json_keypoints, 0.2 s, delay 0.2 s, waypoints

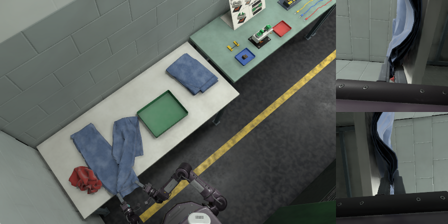R 553 104 57, 95 30 -4, 4 1 100, 7. L 565 261 59, 99 -10 -4, -4 0 -100, 8. Base. Camera 211 113 2206, 27 -24 -93, -64 -77 1
{"right": {"points": [438.7, 67.5, 61.3, 552.5, 103.7, 43.6, 553.5, 103.9, 70.2]}, "left": {"points": [445.4, 272.9, 63.7, 564.2, 261.3, 45.5, 565.3, 261.4, 73.2]}, "base": [0.0, 0.0, 0.000]}

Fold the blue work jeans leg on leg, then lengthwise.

{"right": {"points": [438.8, 67.9, 106.0, 552.8, 103.7, 89.2, 553.6, 104.0, 114.3]}, "left": {"points": [444.8, 273.5, 107.8, 563.8, 261.6, 91.5, 564.6, 261.5, 116.6]}, "base": [0.1, -0.1, 0.000]}
